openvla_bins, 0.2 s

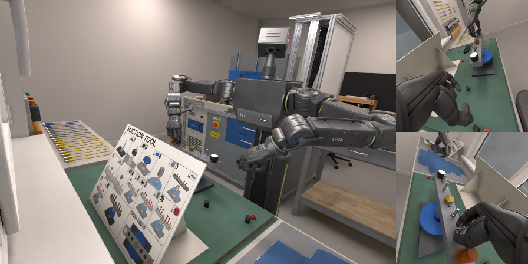R -87 40 941, 9 96 27, -2 27 -96, 14, tips 13 26 104, 20 52 105, 5 53 105, -8 34 54, -18 33 49. L 171 129 673, -2 86 51, 97 14 -19, 17, tips 14 -19 90, 14 -60 92, 5 -37 62, -8 -34 55, -18 -33 50. Base. Camera 1273, 8 -96 -27

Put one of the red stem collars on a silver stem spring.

128 128 128 128 128 128 61 128 128 128 128 128 128 128 128 128 128 128 129 128 128 128 128 128 128 128 128 128 55 128 128 128 128 128 128 128 128 128 128 128 128 128 128 128 128 128 128
